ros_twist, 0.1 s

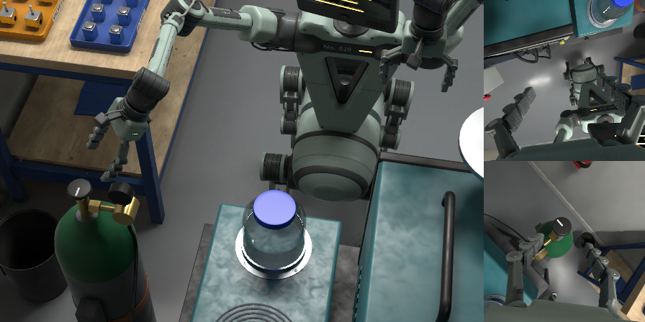R 681 -501 1104, 27 -50 -82, -80 -59 10, 83. L 455 158 1234, 0 0 -100, 0 -100 0, 116. Camera 1672 39 2500, -59 -13 -79, -19 98 -2

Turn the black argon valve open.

right_twist: {linear: {x: 0.058, y: -0.032, z: -0.057}, angular: {x: 0.05, y: -0.30, z: -0.55}}
right_gripper: {position: 0.083}
left_twist: {linear: {x: 0.000, y: 0.000, z: 0.000}, angular: {x: 0.00, y: 0.00, z: 0.00}}
left_gripper: {position: 0.116}
